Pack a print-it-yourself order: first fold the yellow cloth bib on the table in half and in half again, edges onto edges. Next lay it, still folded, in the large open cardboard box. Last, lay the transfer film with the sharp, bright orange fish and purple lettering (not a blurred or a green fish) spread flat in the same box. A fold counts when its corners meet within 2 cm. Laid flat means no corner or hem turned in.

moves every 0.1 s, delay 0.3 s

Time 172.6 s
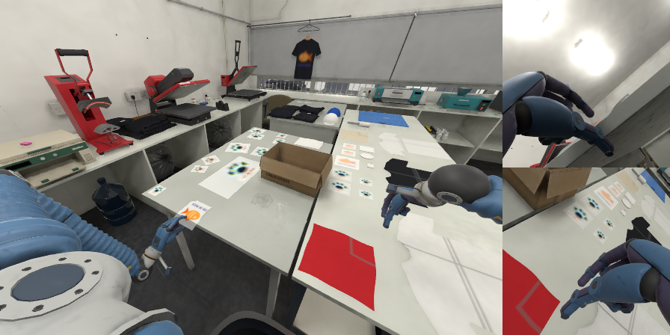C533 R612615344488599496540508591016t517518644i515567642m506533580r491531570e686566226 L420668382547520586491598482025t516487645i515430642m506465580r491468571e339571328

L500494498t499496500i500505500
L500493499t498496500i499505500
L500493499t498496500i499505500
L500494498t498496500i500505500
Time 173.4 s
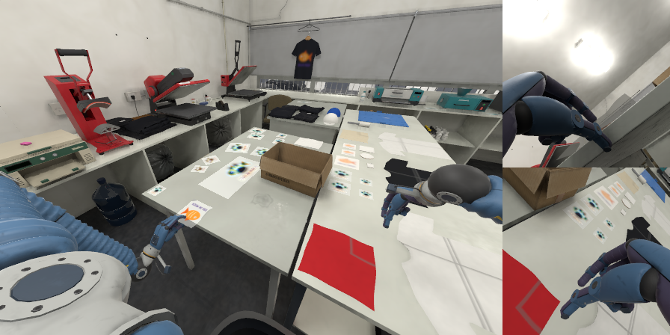C533 R612615344488599496540508591016t517518644i515567642m506533580r491531570e686567226 L420664382547520586491598482012t516481645i515443643m506465580r491468571e337569325

Lt499496500i500506500
Li500506499
Lt498496499i500505499
hold
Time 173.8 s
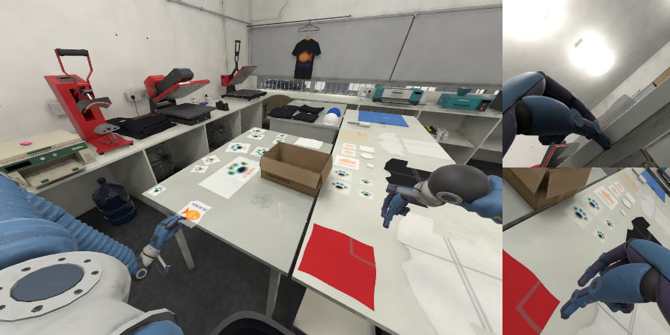C533 R612615344488599496540508591016t517518644i515567642m506533580r491531570e686566226 L420664382547520586491598482007t516479645i515450643m506464580r491468571e337569325

Lt499496499i500501500
Lt499495500
Lt499495499
Lt499495499
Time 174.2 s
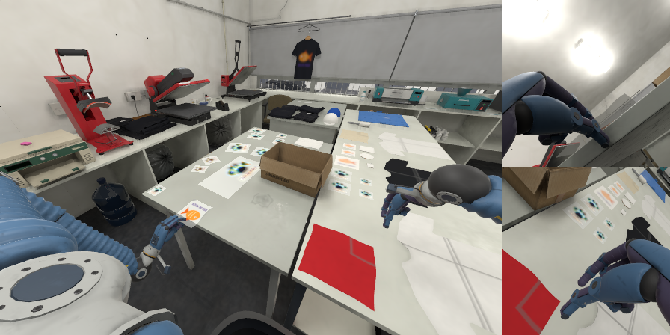C533 R612615344488599496540508591016t517518645i515567642m506533580r491531570e686566226 L420664382547520586491598482000t516475644i515455642m506464580r491468571e337569325

Lt499495499
Lt498495499i500504500
Lt498495499
Lt499495499
